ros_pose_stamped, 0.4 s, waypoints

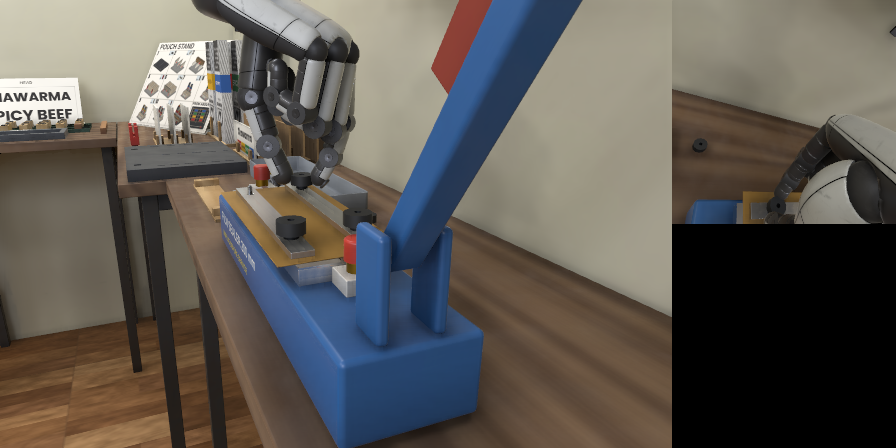R 574 -27 102, 0 1 -100, 86 -51 0, 6, tips 20 47 176, 23 85 178, 9 64 89, -14 61 79, -32 59 72. Base. Camera 411 -507 205, 37 88 -31, 92 -39 0
pose: {position: {x: 0.5743, y: -0.0274, z: 0.1023}, orientation: {x: -0.869, y: -0.495, z: -0.005, w: 0.006}}
gripper: {position: 0.0060}
thumb: {thumb_x: 0.0205, thumb_y: 0.0469, thumb_z: 0.1762}
index: {index_x: 0.0227, index_y: 0.0849, index_z: 0.1784}
middle: {middle_x: 0.0094, middle_y: 0.0636, middle_z: 0.0894}
ring: {ring_x: -0.0140, ring_y: 0.0606, ring_z: 0.0793}
little: {little_x: -0.0316, little_y: 0.0591, little_z: 0.0722}
base: {forward: 0.0000, left: 0.0000, turn_left: 0.000}

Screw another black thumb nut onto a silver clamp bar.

pose: {position: {x: 0.5746, y: -0.0267, z: 0.1018}, orientation: {x: -0.983, y: -0.182, z: -0.003, w: 0.001}}
gripper: {position: 0.0000}
thumb: {thumb_x: 0.0237, thumb_y: 0.0558, thumb_z: 0.1742}
index: {index_x: 0.0240, index_y: 0.0743, index_z: 0.1752}
middle: {middle_x: 0.0093, middle_y: 0.0630, middle_z: 0.0899}
ring: {ring_x: -0.0142, ring_y: 0.0608, ring_z: 0.0788}
little: {little_x: -0.0312, little_y: 0.0591, little_z: 0.0724}
